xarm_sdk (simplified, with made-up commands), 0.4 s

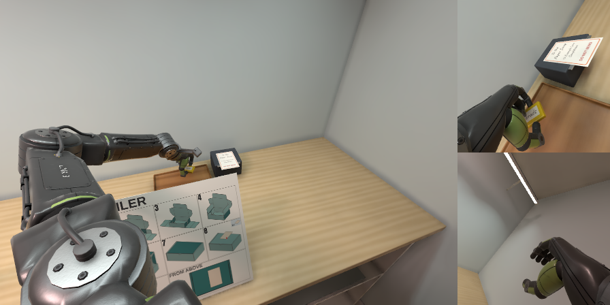R 397 -338 1238, 69 58 -43, 33 27 90, 44, tips 14 17 124, 21 77 125, 4 77 125, -12 77 122, -27 80 109. L 374 664 901, 0 0 -100, -80 -60 0, 19, tips 17 -23 107, 17 -70 108, 6 -45 65, -10 -42 57, -21 -41 52. Base. Head 49 36. Camera 78 67 1457, 54 61 -58, 75 -66 0
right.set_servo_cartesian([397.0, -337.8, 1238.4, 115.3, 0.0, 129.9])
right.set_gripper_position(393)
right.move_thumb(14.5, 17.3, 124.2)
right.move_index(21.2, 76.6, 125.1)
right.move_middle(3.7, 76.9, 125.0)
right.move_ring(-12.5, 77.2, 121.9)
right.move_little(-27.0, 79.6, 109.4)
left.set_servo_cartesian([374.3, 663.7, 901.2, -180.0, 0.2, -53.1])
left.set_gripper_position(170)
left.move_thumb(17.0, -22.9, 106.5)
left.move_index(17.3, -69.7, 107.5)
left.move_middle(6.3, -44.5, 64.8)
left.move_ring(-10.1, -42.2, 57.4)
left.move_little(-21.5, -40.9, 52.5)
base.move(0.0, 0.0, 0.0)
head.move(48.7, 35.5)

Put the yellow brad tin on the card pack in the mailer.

right.set_servo_cartesian([396.8, -337.9, 1238.5, 115.3, -0.1, 129.9])
right.set_gripper_position(397)
right.move_thumb(14.6, 17.8, 124.2)
right.move_index(21.1, 76.5, 125.1)
right.move_middle(3.8, 76.5, 124.9)
right.move_little(-27.1, 79.1, 109.4)
left.set_servo_cartesian([375.4, 661.3, 967.5, -179.9, 0.2, -59.5])
left.set_gripper_position(135)
left.move_thumb(16.5, -24.9, 105.5)
left.move_index(17.9, -64.9, 106.1)
left.move_middle(6.3, -44.0, 65.2)
left.move_ring(-10.5, -41.6, 57.6)
left.move_little(-21.1, -40.8, 52.5)
